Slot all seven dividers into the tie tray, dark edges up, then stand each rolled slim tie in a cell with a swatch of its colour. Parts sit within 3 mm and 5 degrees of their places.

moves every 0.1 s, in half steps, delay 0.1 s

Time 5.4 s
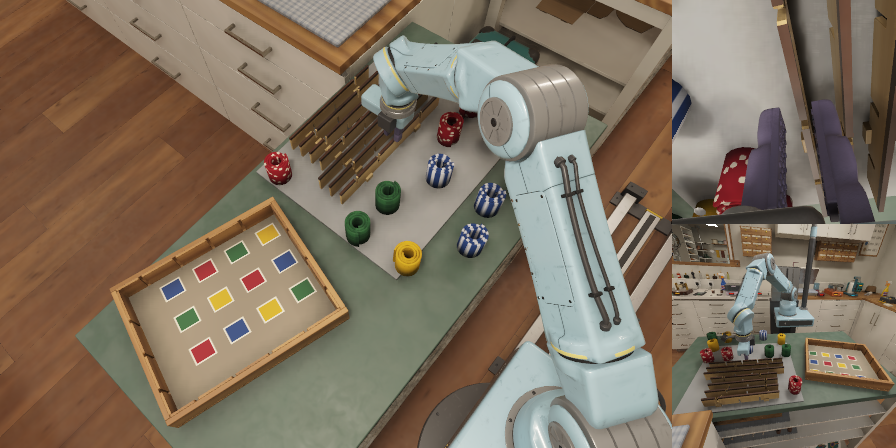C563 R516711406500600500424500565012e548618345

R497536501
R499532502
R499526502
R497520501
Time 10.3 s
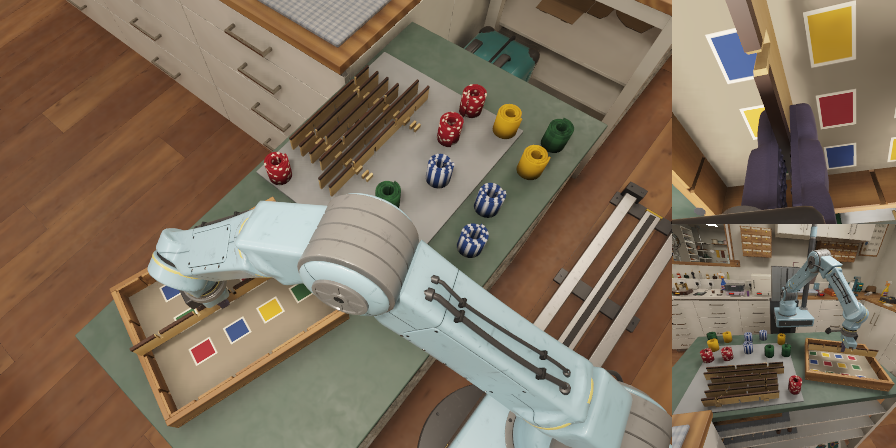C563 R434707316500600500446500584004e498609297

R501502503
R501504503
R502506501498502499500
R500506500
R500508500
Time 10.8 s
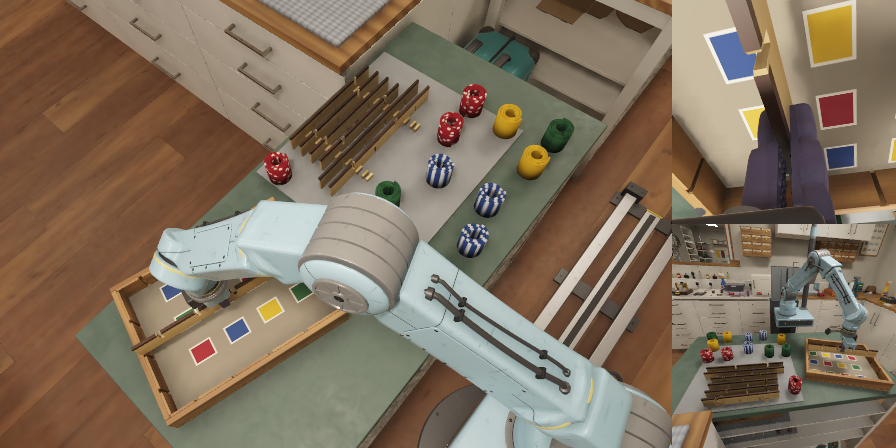C563 R434708316500600499447501585004e498609297

R500510500
R500510500
R500508500
R500506500
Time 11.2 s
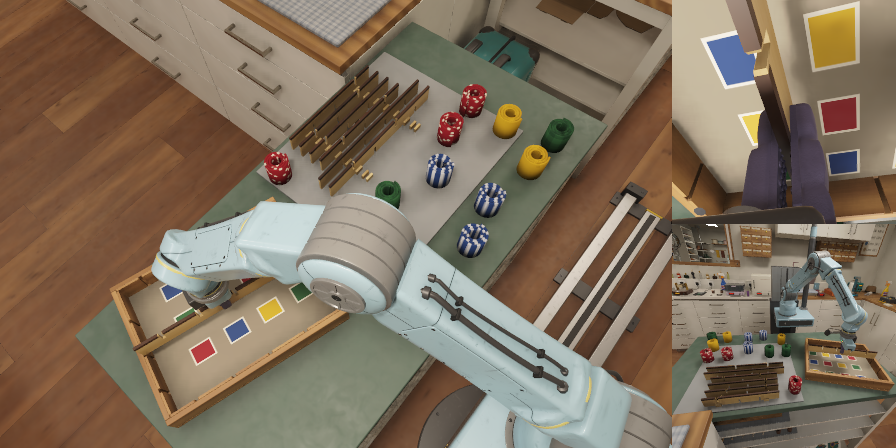C563 R434710316500600499446501584004e497610298

R500504500
hold
hold
R500502500
R500506500
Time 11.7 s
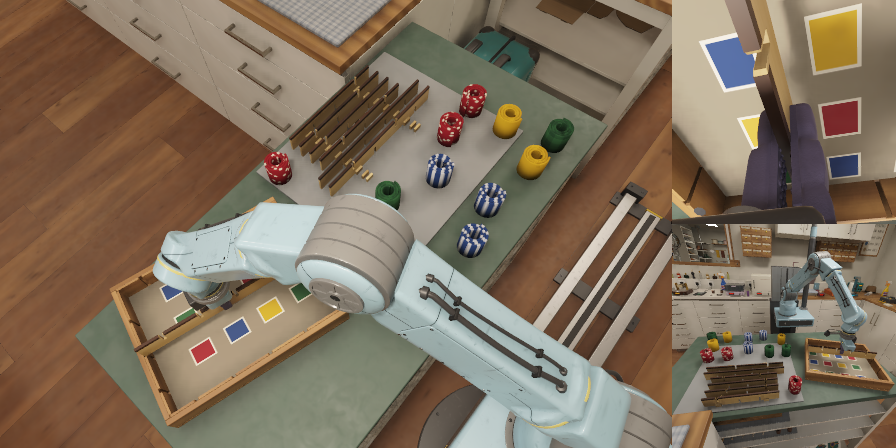C563 R434711316500600499446501584004e497611298

R500510500
R500514500
R500516500
R500516500
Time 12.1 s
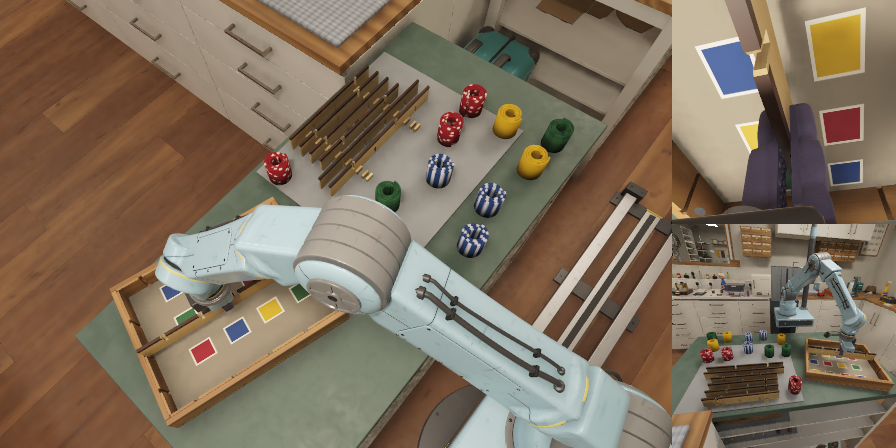C563 R434714316500600499446501584004e496612298

R500516500
R500518500502500501500
R500518500
R500516500
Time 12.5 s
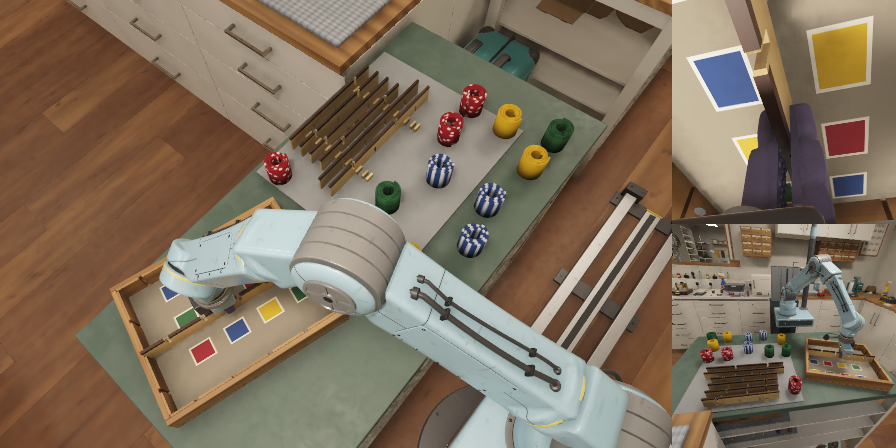C563 R434718316500600500446500584004e495614298

R502514501
R500512500
R500508500
R500506500
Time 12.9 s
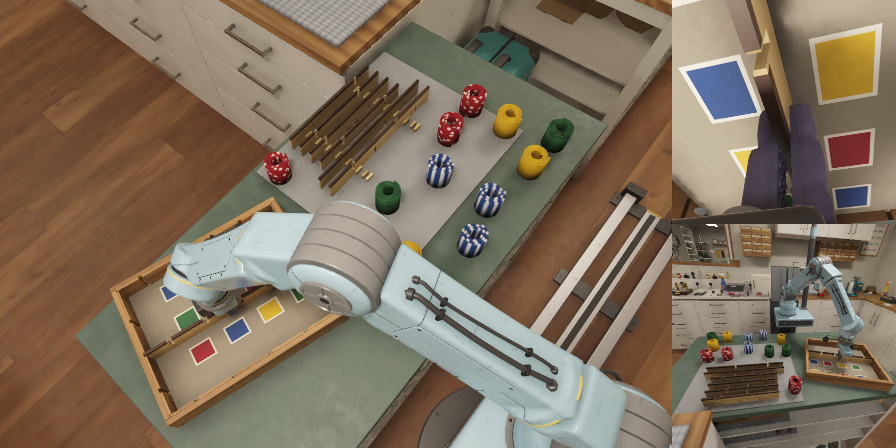C563 R434720316500600500446500584004e494616299

hold
hold
R500504500
R500506500
R500508500
R500510500
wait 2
R500506500
R500502500
R500498500
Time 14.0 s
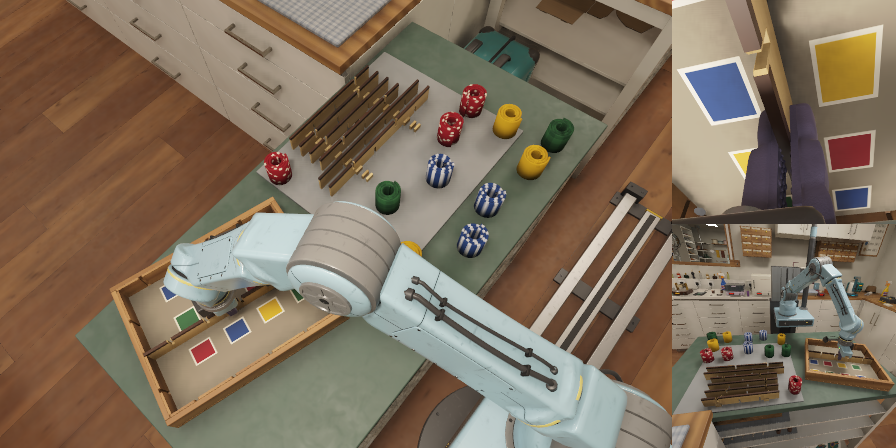C563 R434720316500600500446500584004e494616299

R500496500
R500494500
hold
hold
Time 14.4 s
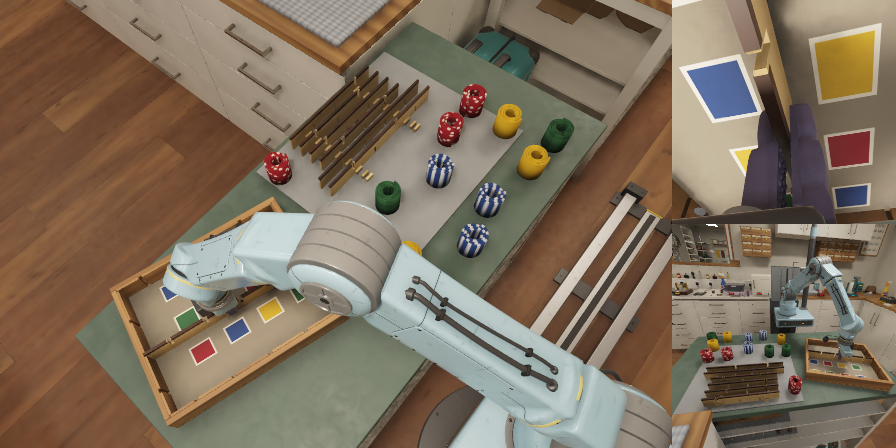C563 R434720316500600500446500584004e494616299

hold
R500494500
R500484500
R500474500
R500468500
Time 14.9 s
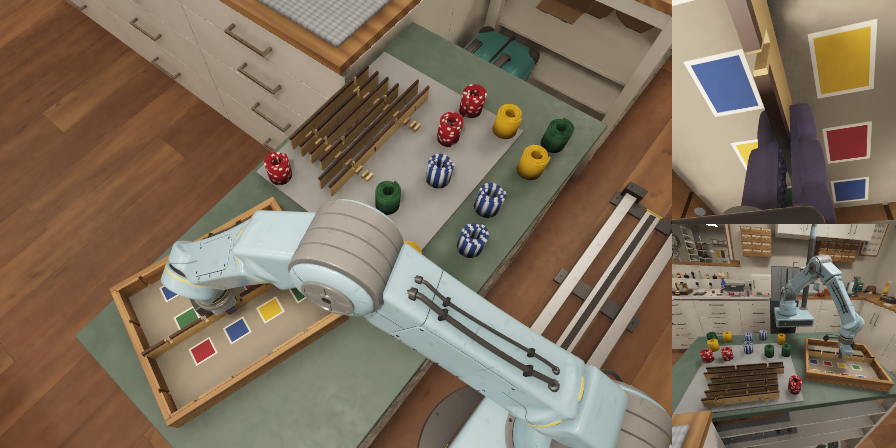C563 R434716316500600500446500584004e495614298

R501468498
R503472499
R500478500
R500484500
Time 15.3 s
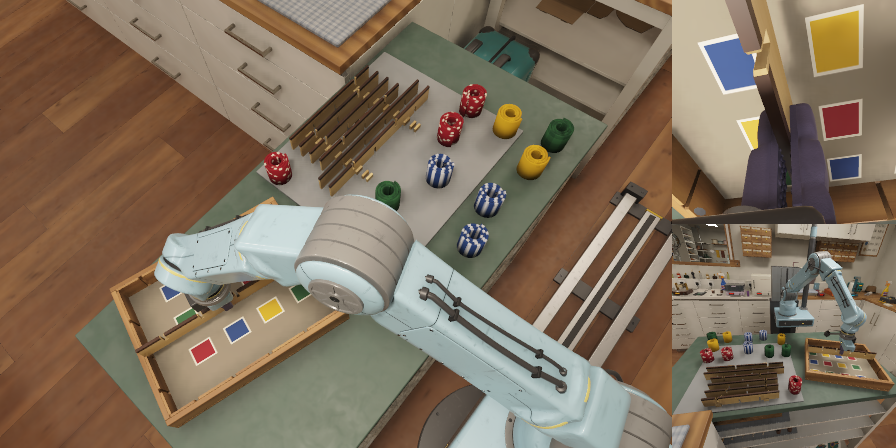C563 R434710316499600500446500584004e497610297

R500496500
R500504500
R500512500
R500516500
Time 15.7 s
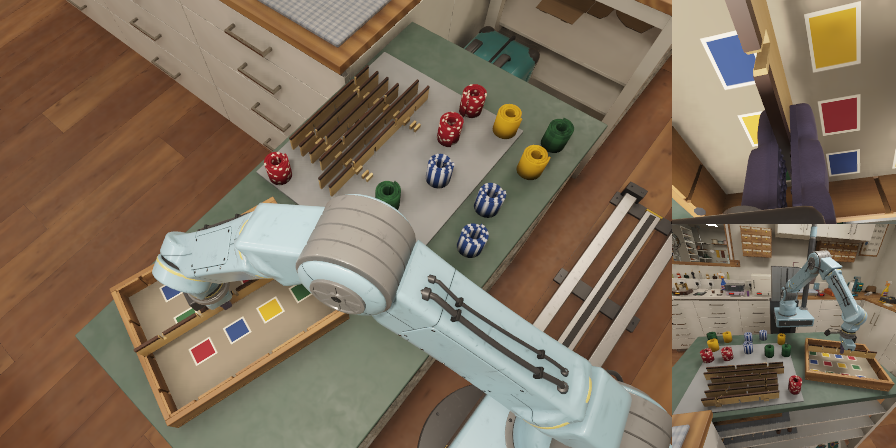C563 R434711316500600500446500584004e497610297

R500520500
R500522500
R500522500
R500522500
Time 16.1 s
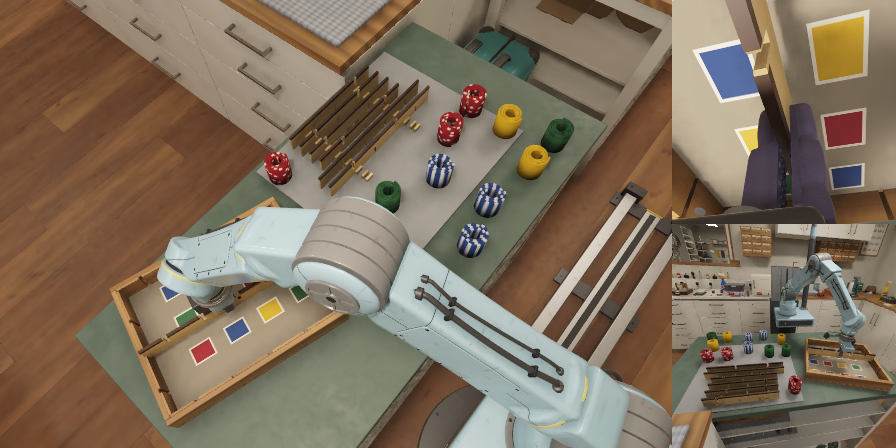C563 R434715316500600500446500584004e495613298

R500520500
R500520500
R500516500
R500514500
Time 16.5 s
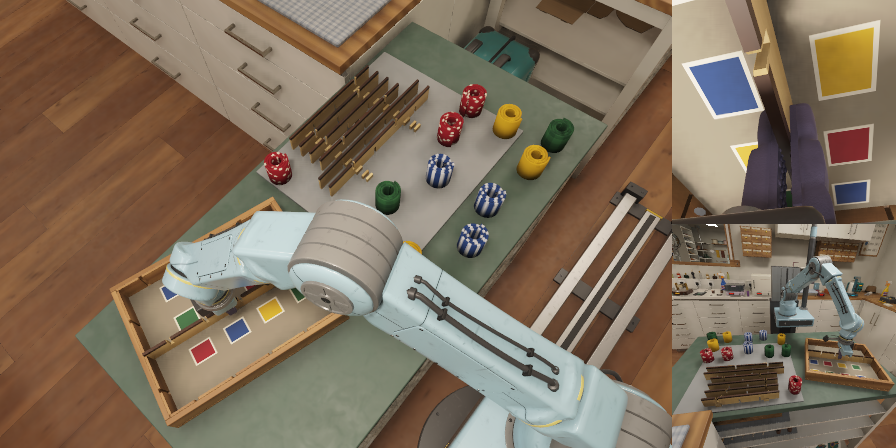C563 R434720316500600500446500584004e494616299

R500512500
R500510500
R500514500
R500516500
R500518500
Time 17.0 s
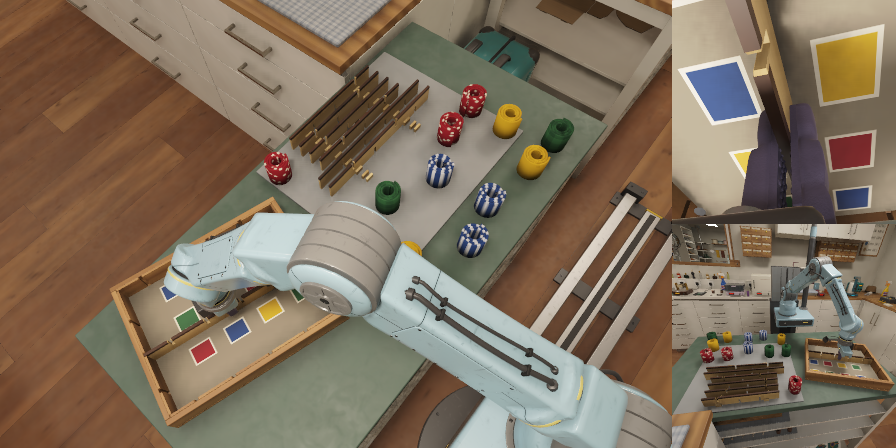C563 R434720316500600500446500584004e494616299

R500520500
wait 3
R500516500
R500512500
R500508500
R500504500
R500500500
R500498500
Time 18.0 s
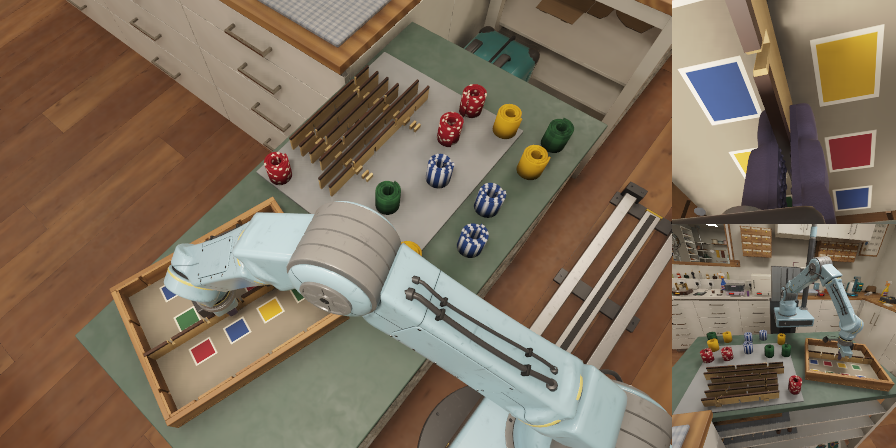C563 R434720316500600500446500584004e494616299

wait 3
R498502499
R498504499
hold
hold
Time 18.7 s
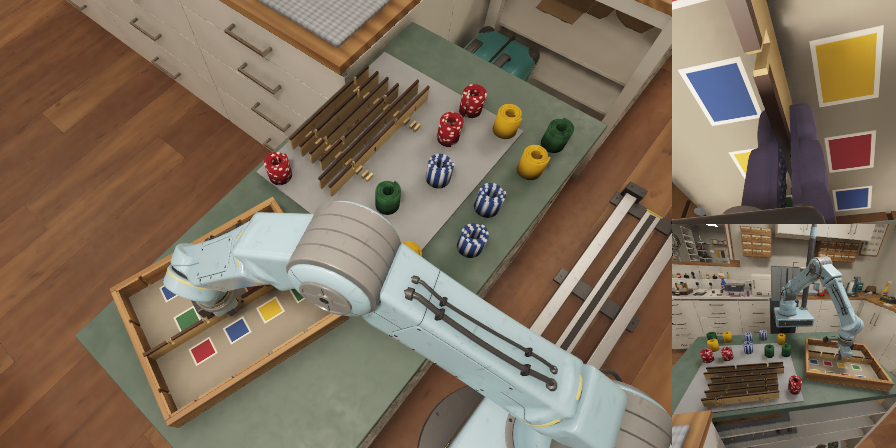C563 R434720316500600500446500584004e494616299

hold
R500502500501500498514
R500502500501500498506
hold
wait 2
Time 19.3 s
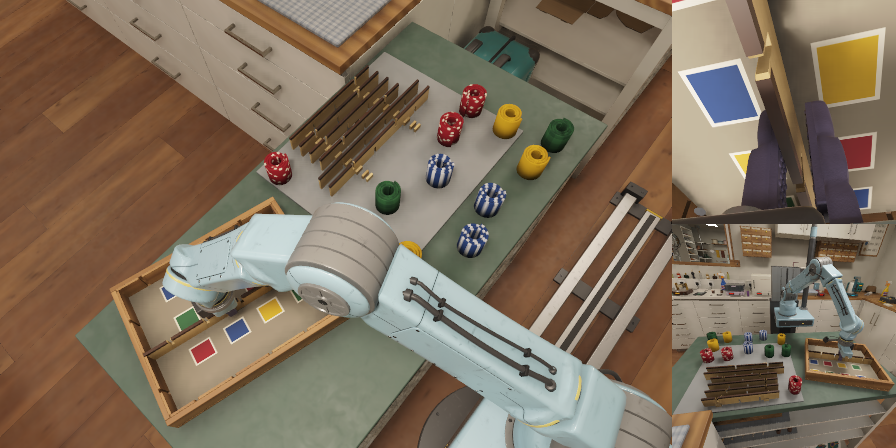C563 R434721316500600500446500584012e493616299

hold
R501484498
R503466499
R503446499
R503434503
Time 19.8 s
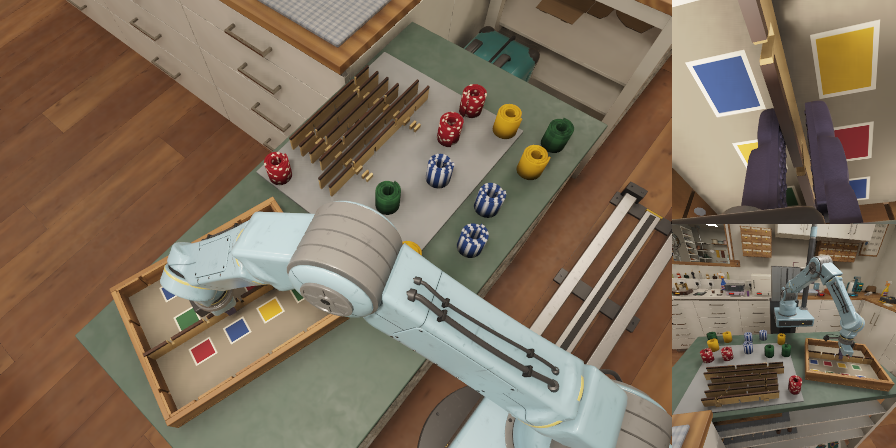C563 R434715316500600500446500584012e496612297

R511438517500498500500
R522452536
R535474559498496499500
R545492573500494500500
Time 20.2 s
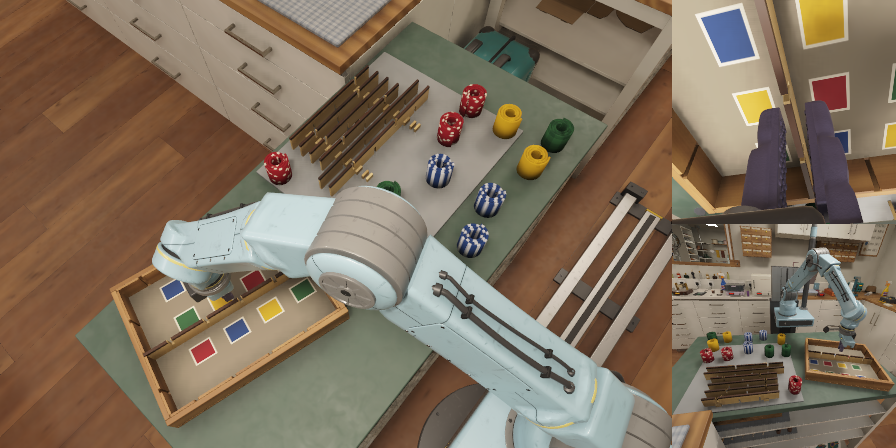C563 R438703322500600500445500584012e502606301

R546500580500492500500
R548502581500492500500
R548502581500494500500
R548502581500494500500
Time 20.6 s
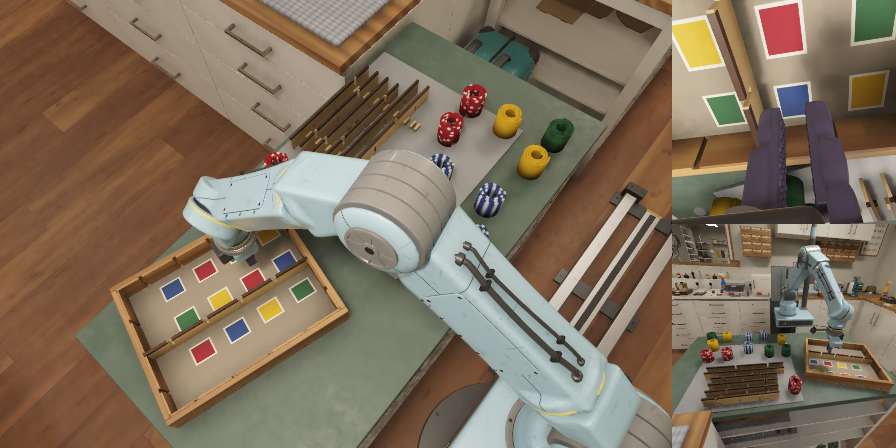C563 R448703339500600500441500581012e509606310

R548500581500494500500
R548500581500494500500
R549500583500494500500
R549500583500494500500
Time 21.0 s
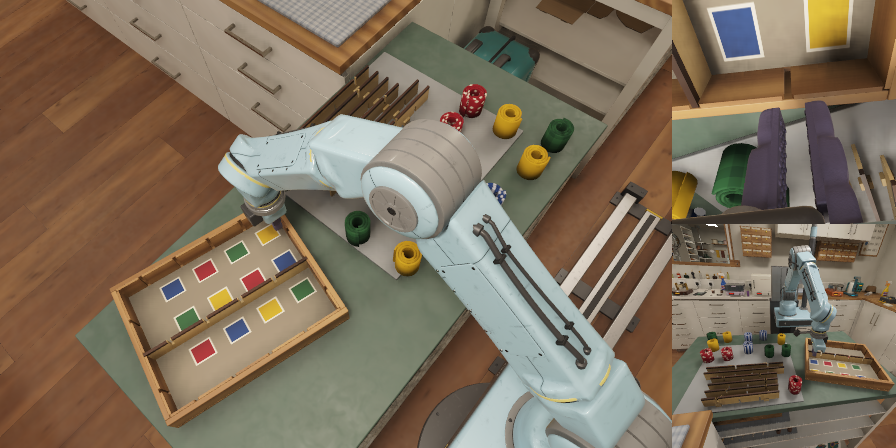C563 R459703357500600500437500578012e517608320

R549500583500494500500
R548500581500492500500
R549498579500492500500
R549500579500494500500
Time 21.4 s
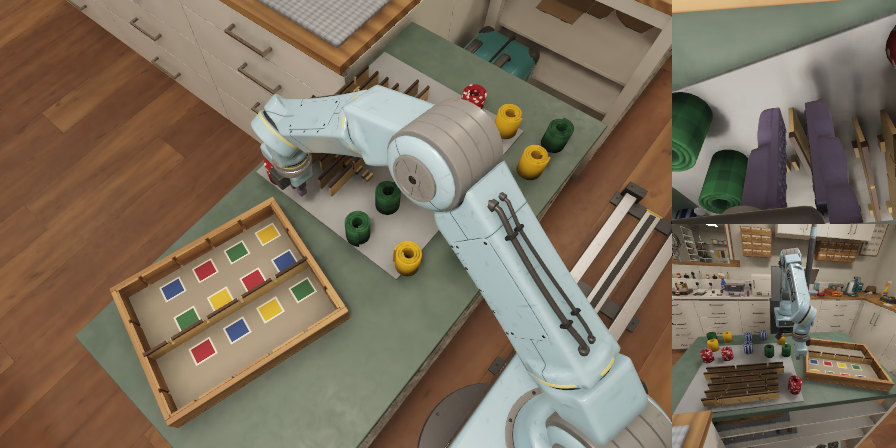C563 R470703375500600500433500574012e524612329

R548498581500494500500
R548498581500494500500
R546498580502494501500
R548500581500494500500
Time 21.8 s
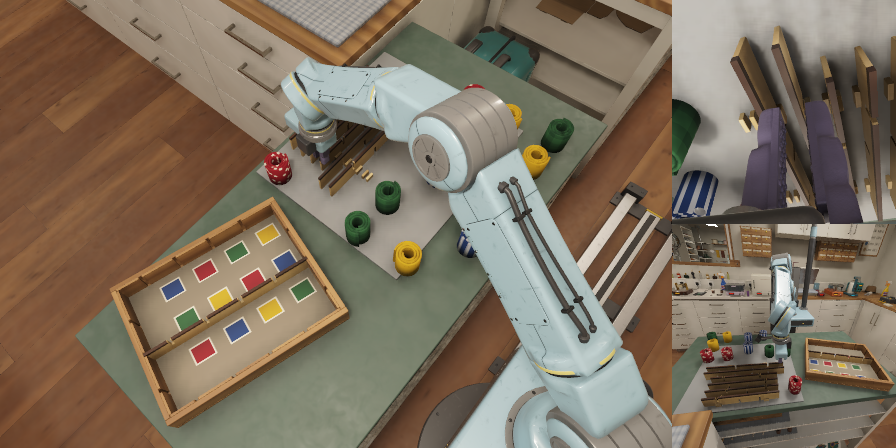C563 R481703393500600500429500571012e530618338

R547500583500494500500
R549500583500494500500
R548502581500494500500
R545510573500494500500
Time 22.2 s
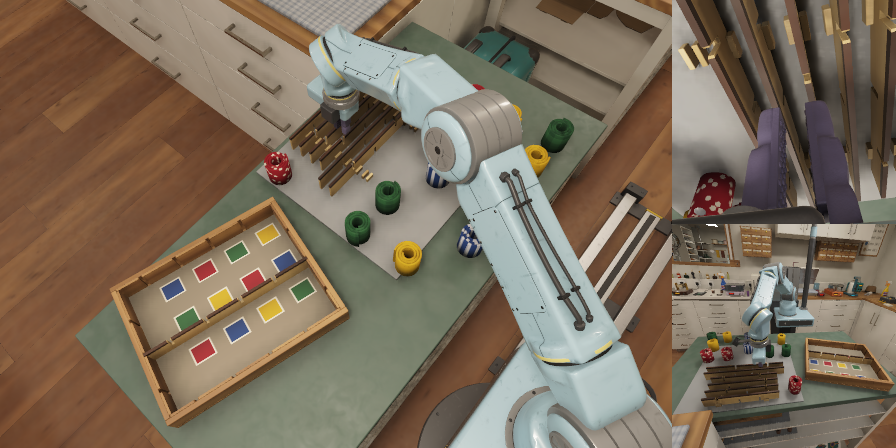C563 R492702411500600500426500567012e534631346

R531526548
R513540522502498501500
R503540508
R501536503
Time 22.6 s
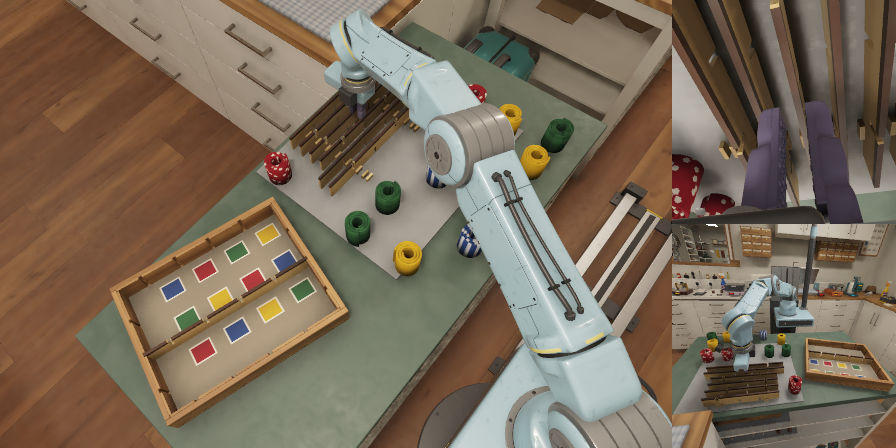C563 R497709420500600500424500565012e535640350

R499528502500500500500
R499524502
R500524500
R501526498
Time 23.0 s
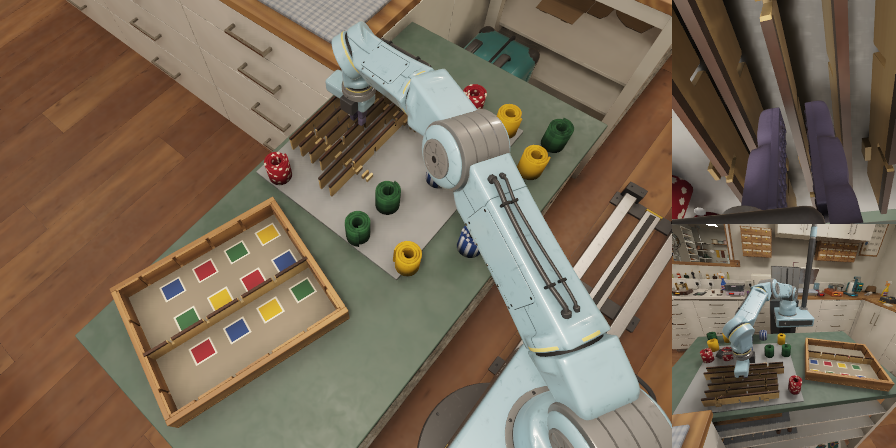C563 R497715420500600500424500565012e535644351

R498524499
R497520501
R497514501
R497510501
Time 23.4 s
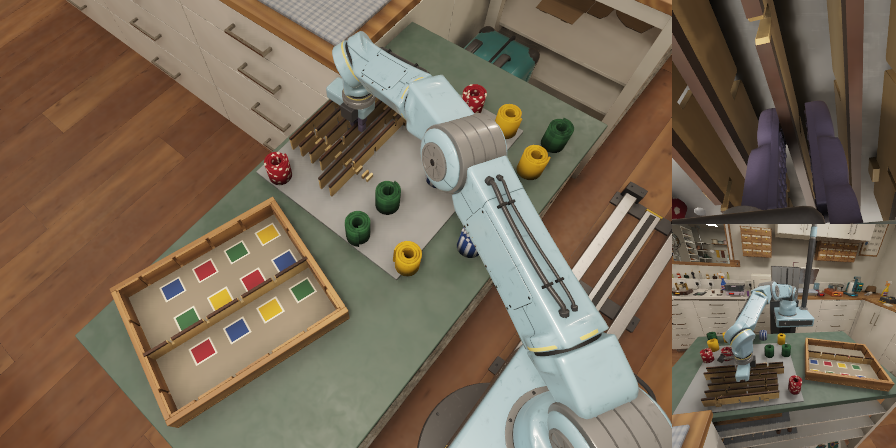C563 R497720420500600500424500565012e534647351

R497504501
hold
R500500500
R500500500500500500488
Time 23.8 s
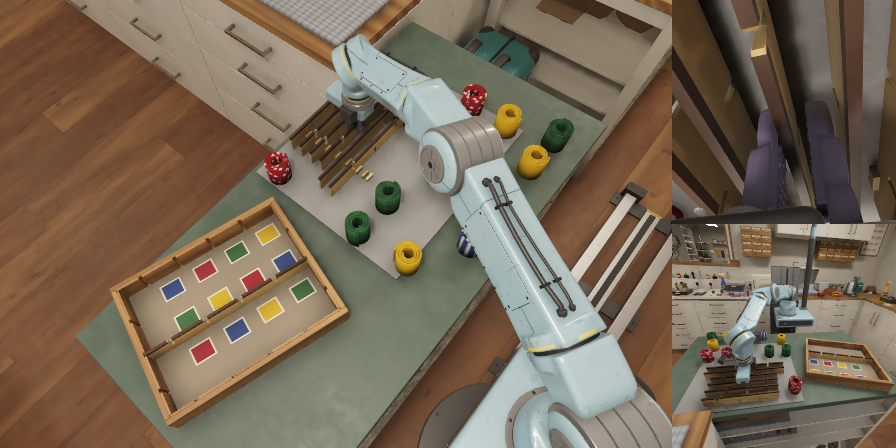C563 R496721421500600500424500565012e534648351

hold
hold
hold
hold
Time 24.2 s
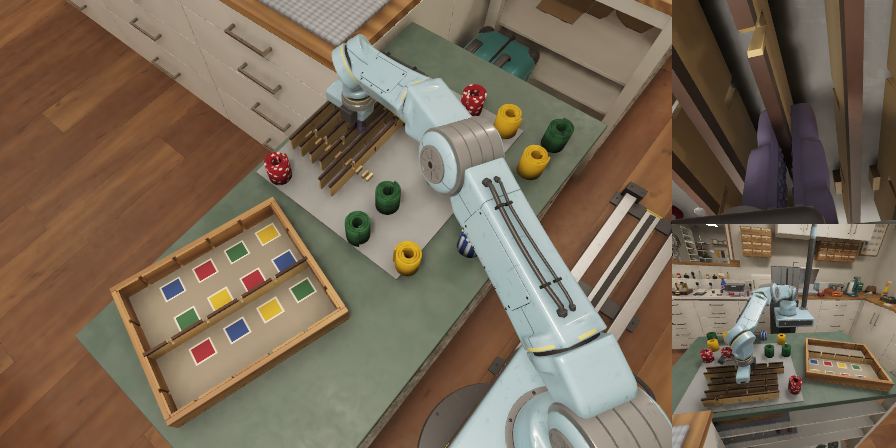C563 R496721421500600500424500565004e534648351

hold
hold
hold
R500484500
R500464500
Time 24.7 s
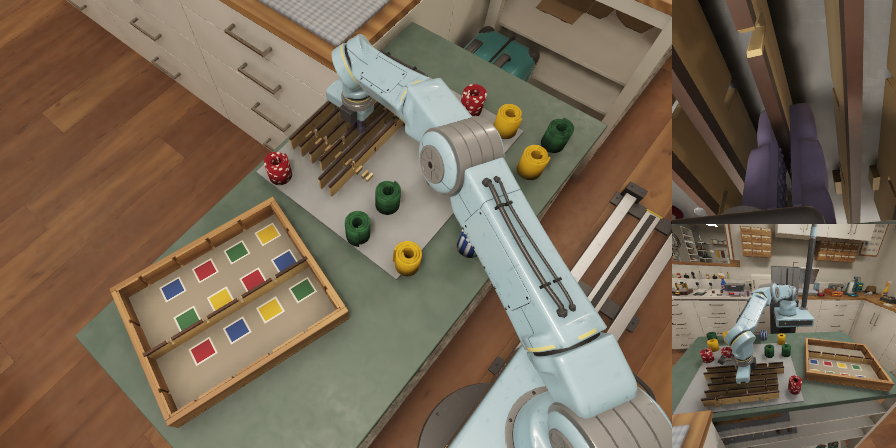C563 R496720421500600500424500565004e534647351

R500442500
R498430499
R492426493500504500500
R486432480500510500500
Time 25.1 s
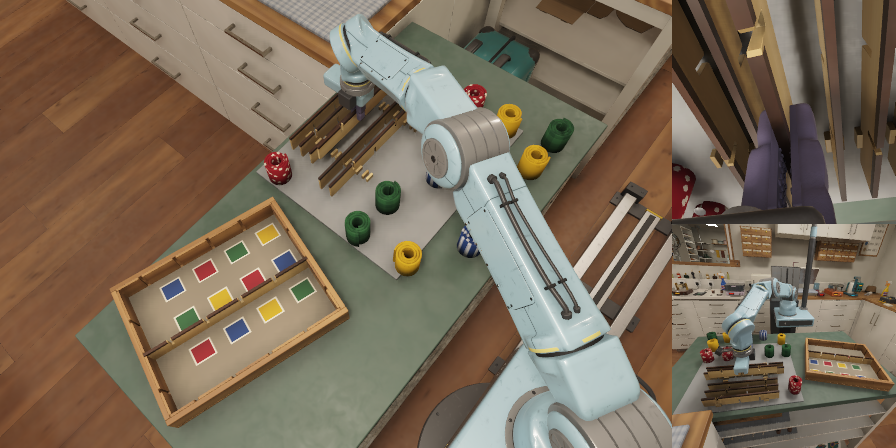C563 R496705420500600500425499566004e534639349

R472454461498518499500
R458476443498526499500
R449492433500530500500
R446496428500532500500
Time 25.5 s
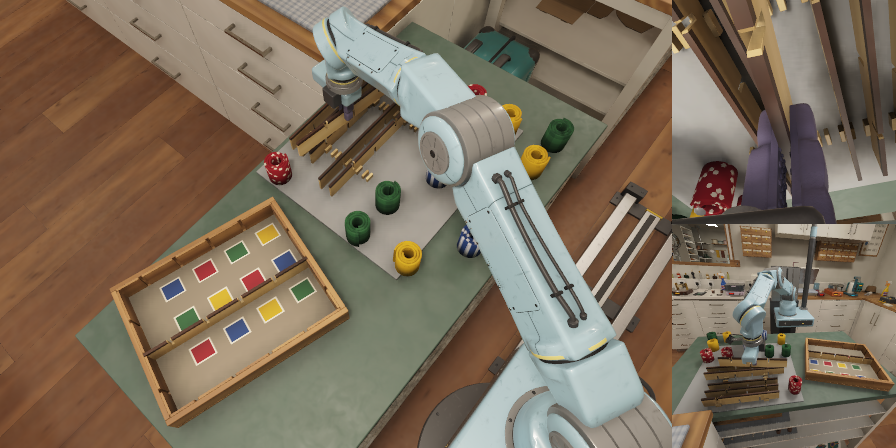C563 R487699409500600500438500579004e531626343

R446500428500534500500
R445502427500534500500
R446500430500534500500
R443500431500534500500
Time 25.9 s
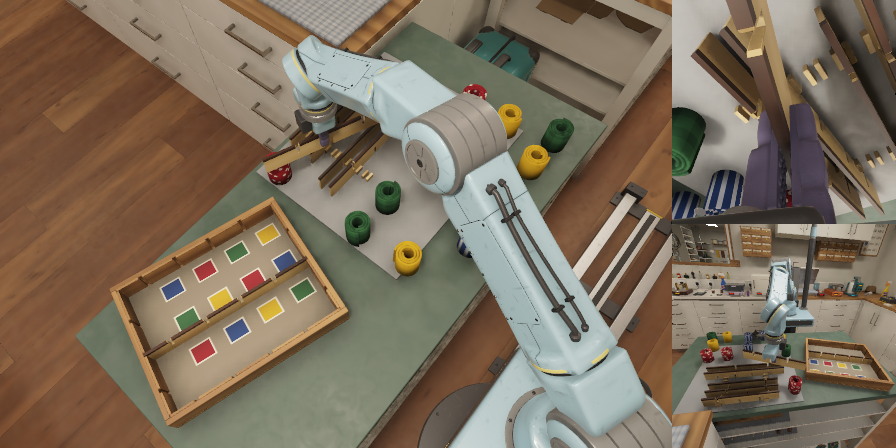C563 R475699393500600500461500592004e524618334

R444500429500534500500
R445498427498534499500
R446500430498534499500
R446502430500534500500
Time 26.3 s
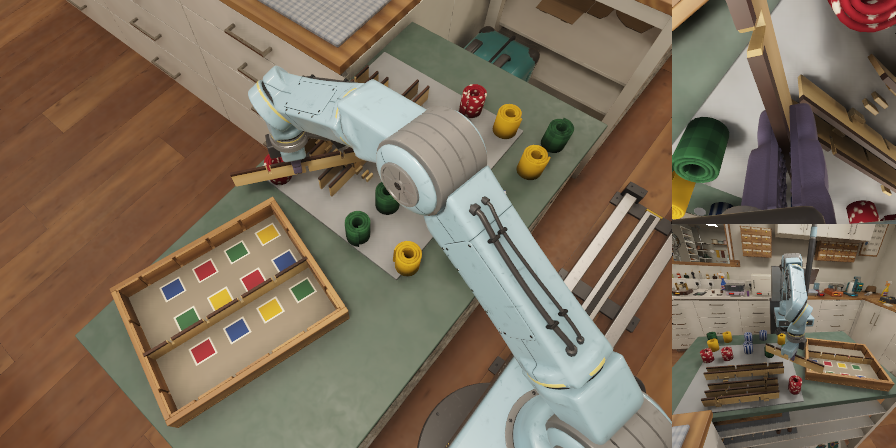C563 R463699377500600500486500599004e516614325

R446500430500532500500
R446498428500532500500
R446500430500534500500
R444500429500534500500
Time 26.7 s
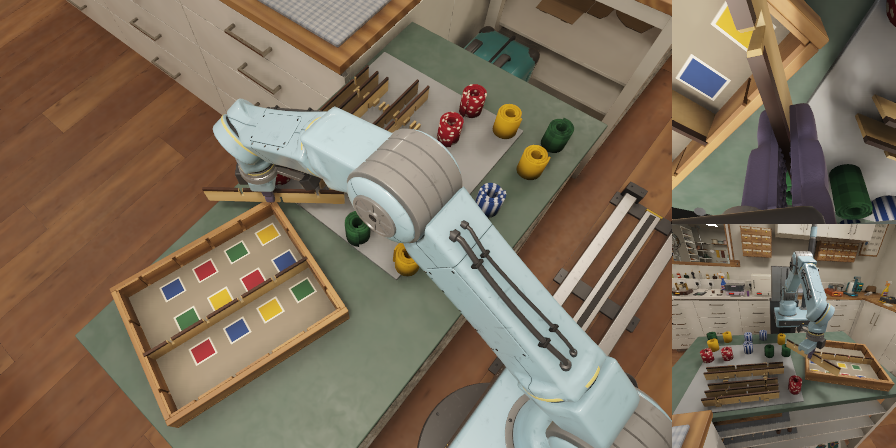C563 R451699362500600500512500599004e508612315

R443500426500534500500
R443500426501534498500
R444498429498534499500
R447500432498532499500
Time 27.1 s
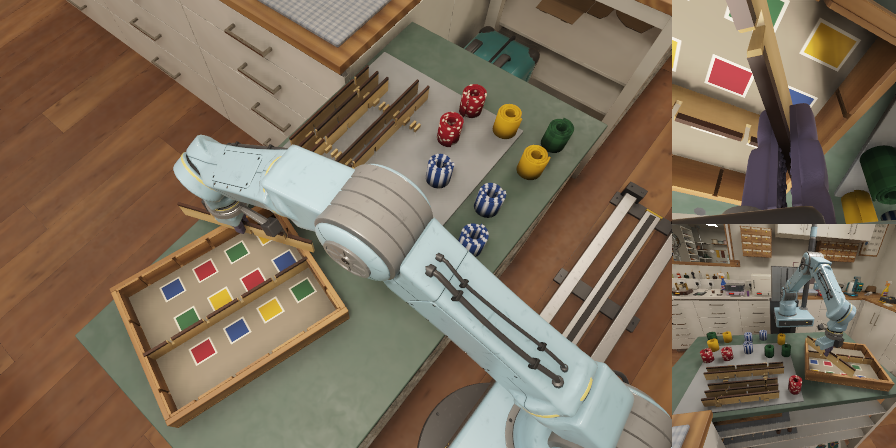C563 R438699346500600500538500593004e500612305

R447500432500532500500
R444500429500534500500
R444500429500534500500
R444500429500534500500
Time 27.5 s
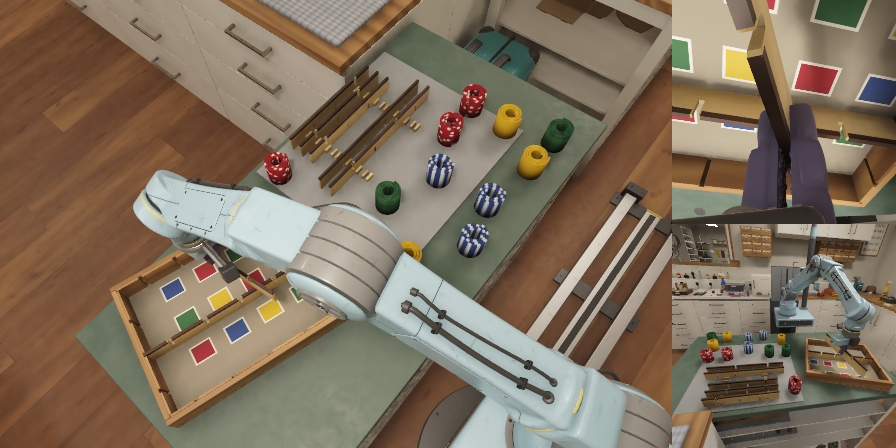C563 R426699330500600500560500580004e492615294

R446500428500534500500
R446502428500534500500
R446504430500532500500
R449510433500528500500
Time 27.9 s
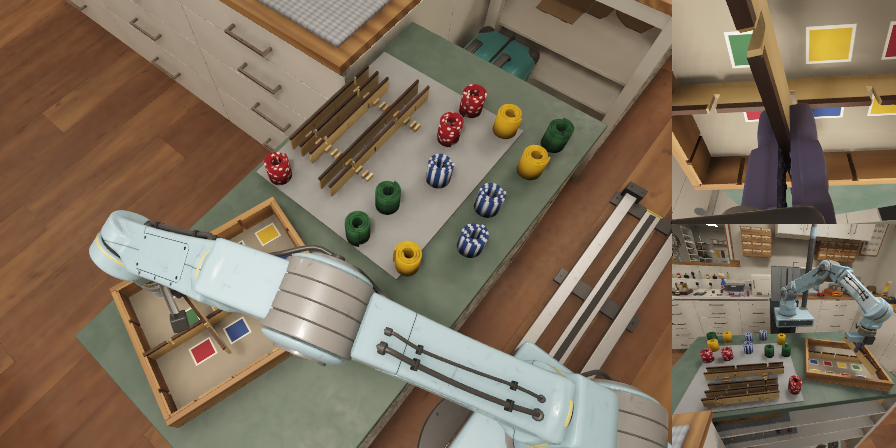C563 R414699314500600500579500562004e485621284

R456522447499518502500
R468532462499508502500
R479534477500504500500
R485526483
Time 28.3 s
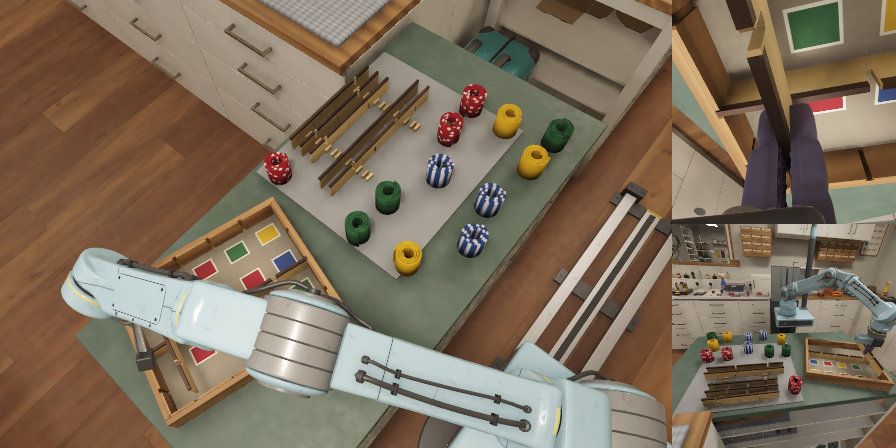C563 R407705305500600500584500554004e480629279

R493514491
R499504497
hold
hold
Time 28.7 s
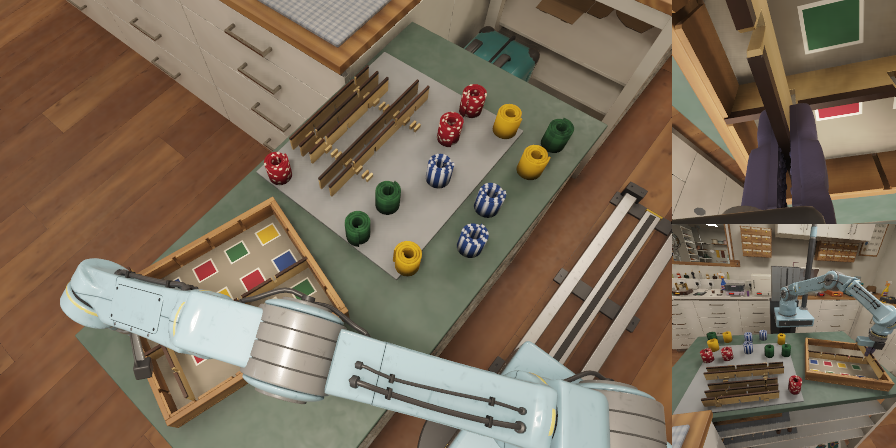C563 R406707304500600500584500554004e479631279

R500504500
R500508500
R499508502
R501508503
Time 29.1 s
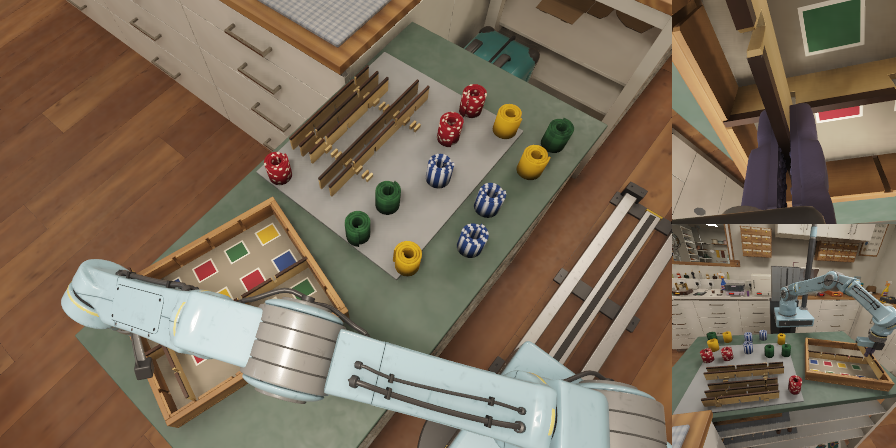C563 R406708304500600500584500554004e479632279

R502506501
R501506498
R500506500
R500510500
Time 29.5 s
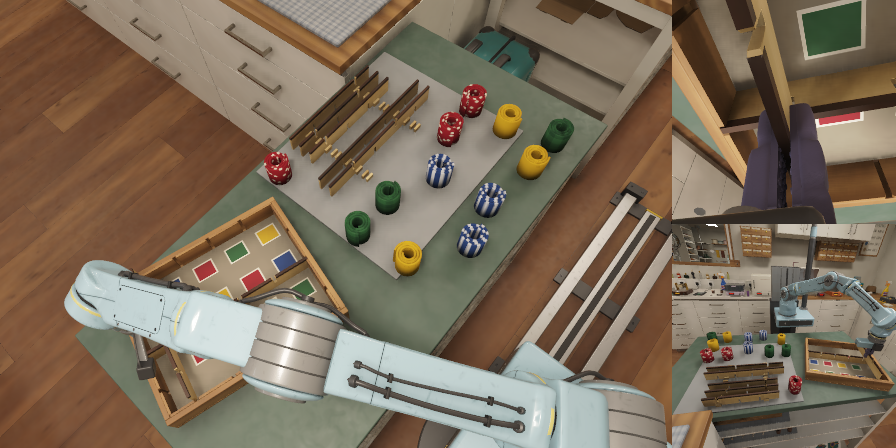C563 R406710304500600500584500554004e479632279

R500510500
R500508500
R500504500
hold
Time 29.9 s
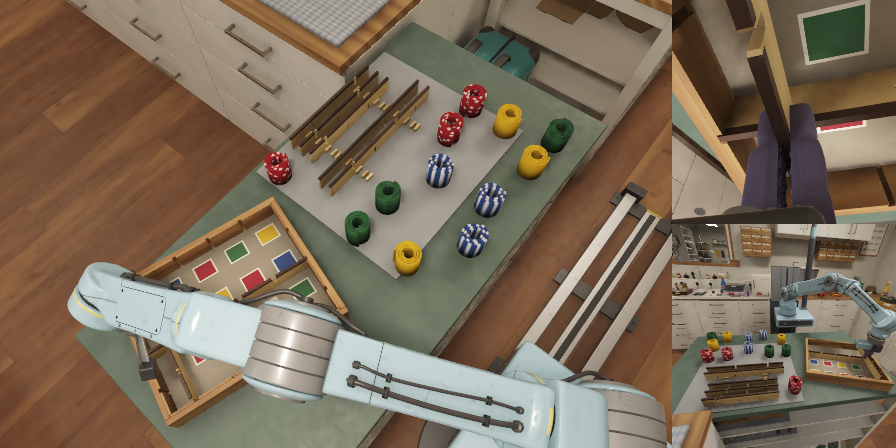C563 R406711304500600500584500554004e479633279

hold
R500506500
R500512500
R500514500
R502512501
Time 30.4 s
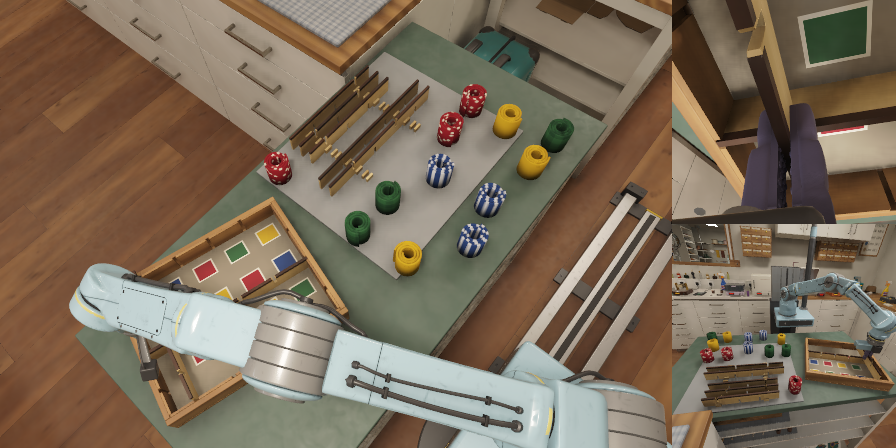C563 R406713304500600500584500554004e478634279

R502510501
R500512500
R500514500
R500514500
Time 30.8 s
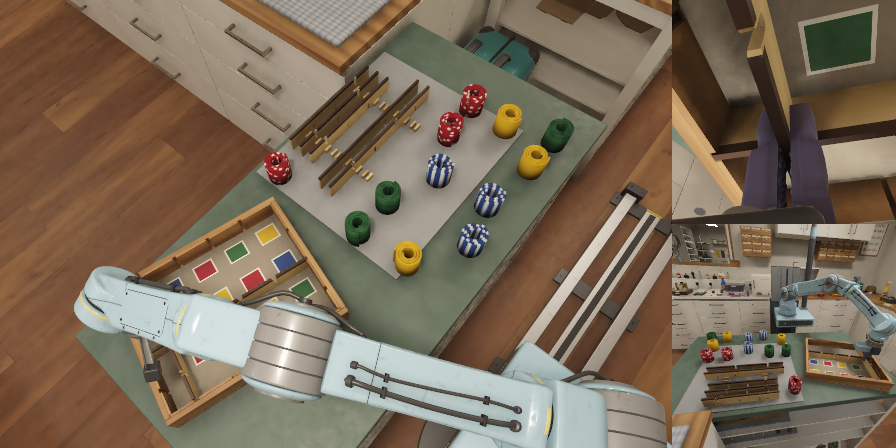C563 R406716304500600500584500554004e478636279

R500514500
R500516500
R500514500
R500510500
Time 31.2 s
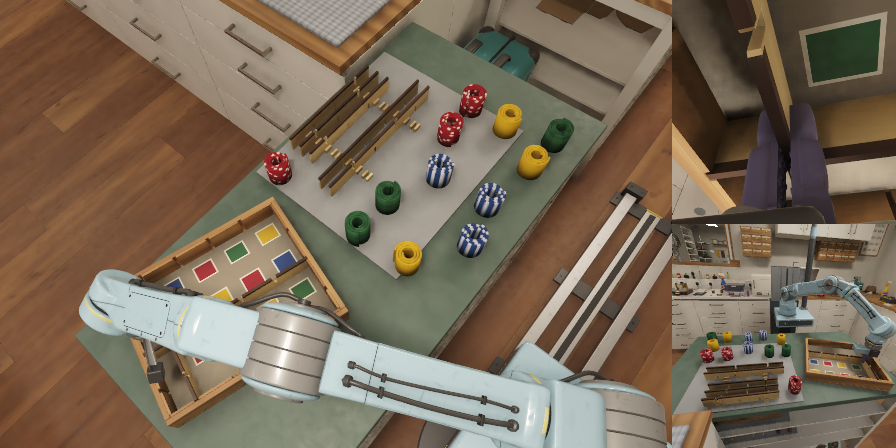C563 R406719304500600500584500554004e477637280

R500506500
R500504500
R500504500
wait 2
R500504500500500500514
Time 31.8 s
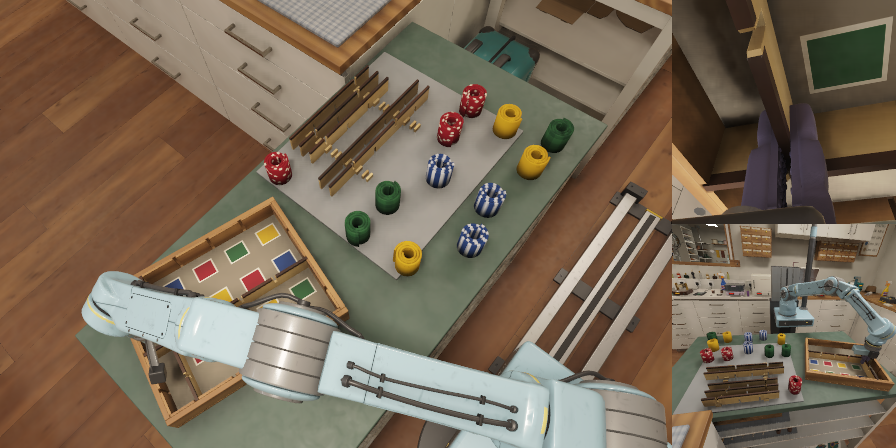C563 R406720304500600500584500554004e477638280

R500504500500500500506
hold
hold
hold
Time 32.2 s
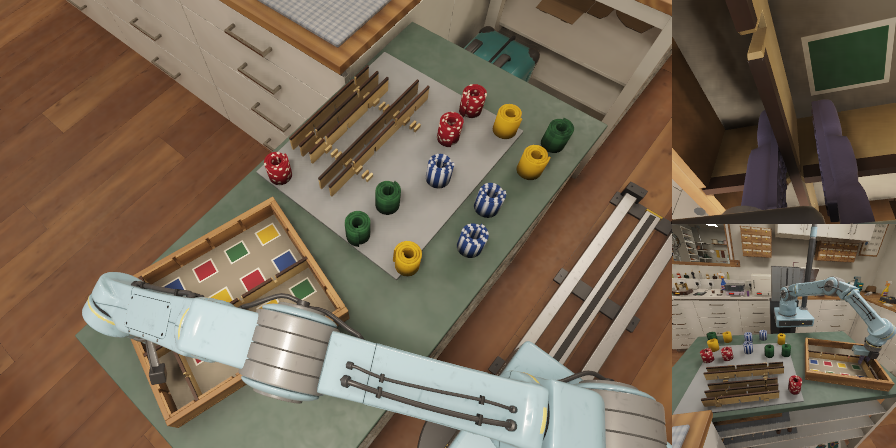C563 R406721304500600500584500554012e477638280

hold
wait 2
R500484500
R498466499
R498448499
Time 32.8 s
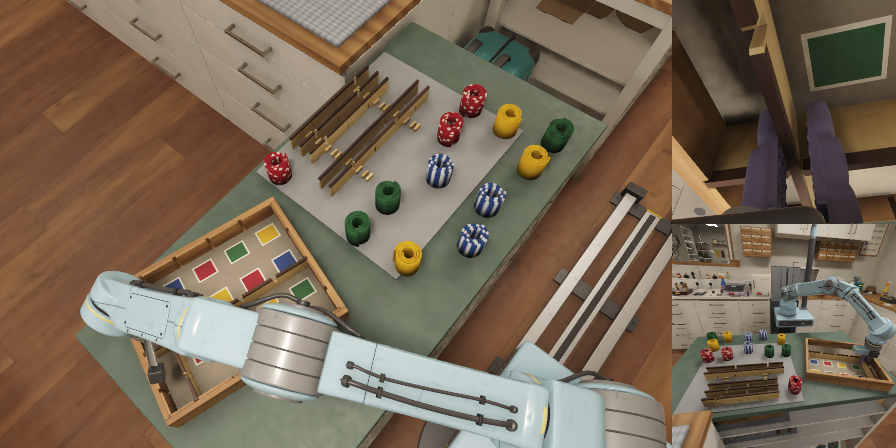C563 R406717304500600500584500554012e478636279

R498442499
R500448500
R500464500
R500484500
